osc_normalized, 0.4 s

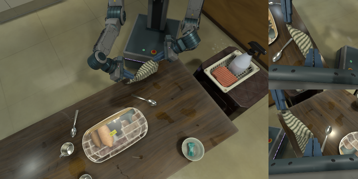R 691 11 662, -19 68 -71, 96 27 0, 2. L 558 112 677, 18 -68 -71, -97 -25 -1, 2. Camera 1104 171 1418, -41 -15 -90, -28 96 -3

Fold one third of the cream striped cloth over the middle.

[0.112, 0.305, 0.161, 0.000, 0.000, 0.000, 1.00, 0.231, 0.453, 0.171, 0.001, 0.003, -0.053, 0.94]
